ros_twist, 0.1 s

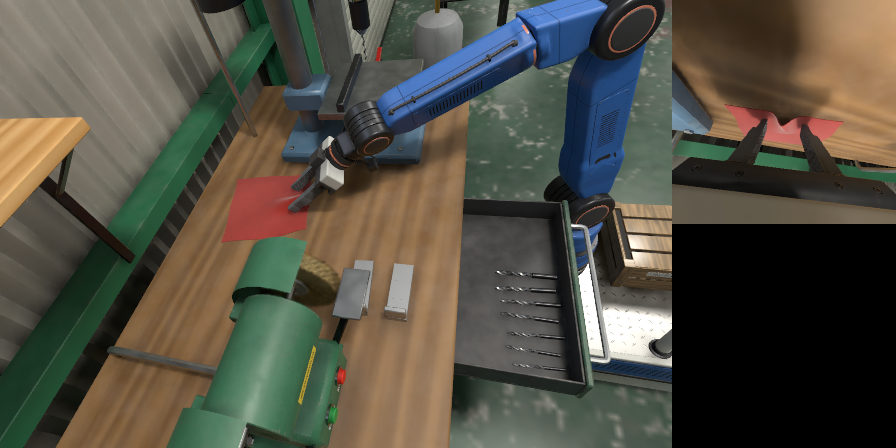R 1002 225 214, 74 16 -65, -21 98 0, 61. Camera 614 802 895, 30 -57 -77, -95 -23 -20

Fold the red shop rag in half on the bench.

twist: {linear: {x: 0.001, y: 0.000, z: 0.001}, angular: {x: 0.00, y: 0.09, z: 0.00}}
gripper: {position: 0.056}
